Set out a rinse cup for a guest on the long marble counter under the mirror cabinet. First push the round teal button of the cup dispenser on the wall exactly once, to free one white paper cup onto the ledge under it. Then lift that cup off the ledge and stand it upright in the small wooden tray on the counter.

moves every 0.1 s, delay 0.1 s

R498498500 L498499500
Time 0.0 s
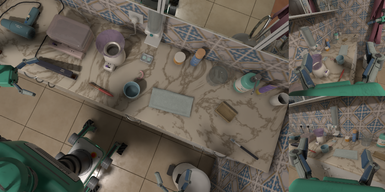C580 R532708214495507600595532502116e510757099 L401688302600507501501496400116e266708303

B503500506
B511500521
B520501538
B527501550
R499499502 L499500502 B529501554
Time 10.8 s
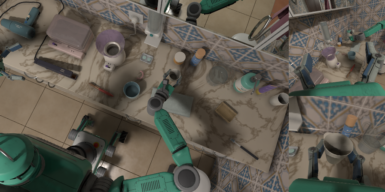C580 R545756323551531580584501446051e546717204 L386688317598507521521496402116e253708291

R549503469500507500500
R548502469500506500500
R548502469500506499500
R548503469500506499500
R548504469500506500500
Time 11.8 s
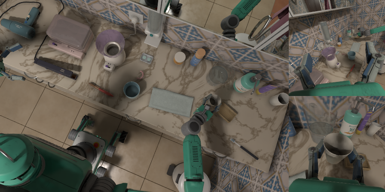C580 R597764291567531567571501429051e549728173 L386688317597507521521496402116e254708291

R536515476500506500500
R528513481500505500500
R521511484500503499500
R514507489500502499500
R508503493500502500500
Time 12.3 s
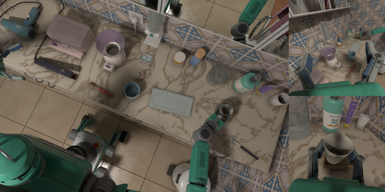C580 R614772280572531562565500424051e549731170 L387688317597507521521496402116e254708291

R503500497
hold
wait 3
R497497501
hold
R497497501
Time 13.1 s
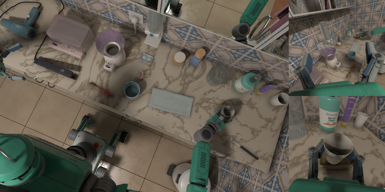C580 R615773279573531561564501423051e549731170 L387688317597507521521496402116e254708291

hold
hold
R500498499
R505502499
R509506500
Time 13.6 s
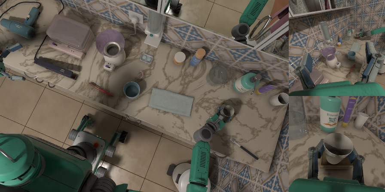C580 R615773280573531561564501423051e549731170 L386688317597507521521496402116e254708291

R510511500
R508512500
R504510499
R500505499500500500528
R498501500
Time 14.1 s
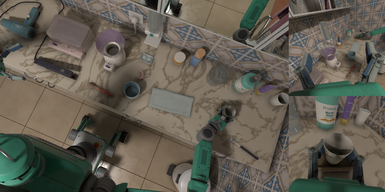C580 R620779280573531561564501423051e549732174 L387688317597507521521496402116e254708291

hold
hold
hold
hold
hold
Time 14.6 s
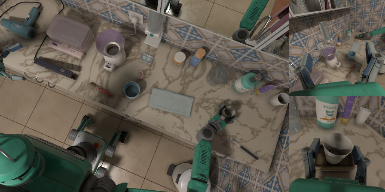C580 R620780280573531561564501423080e549732174 L387688317597507521521496402116e254708291

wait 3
R495495496499500500500
R490492492498500501500
R483486485497500504500
R476480479495500506500
R474473478492500509500
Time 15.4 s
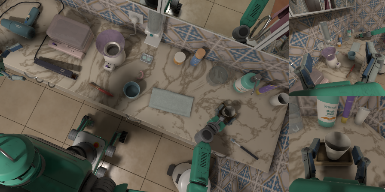C580 R616777277572535560564500423080e548732169 L387688317597507521521496402116e254708291

R476470480490500512500
R479471485489500513500
R483476488490499511500
R488482492493499508500
R492488494496500505500
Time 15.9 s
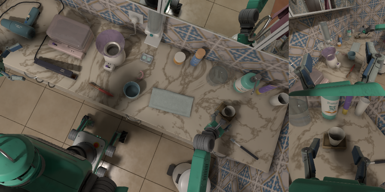C580 R605764268563557553564500423080e546735158 L386688317597507521521496402116e254708291

hold
hold
hold
hold
hold
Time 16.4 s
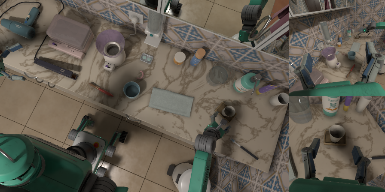C580 R603762266561561550564500423080e546734158 L387688317597507521521496402116e254708291

hold
hold
hold
hold
hold
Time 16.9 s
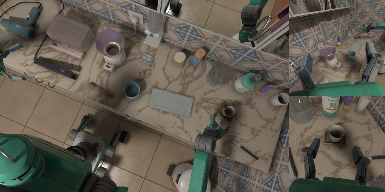C580 R603762266561561550564500423080e546734158 L387688317597507521521496402116e254708291

done
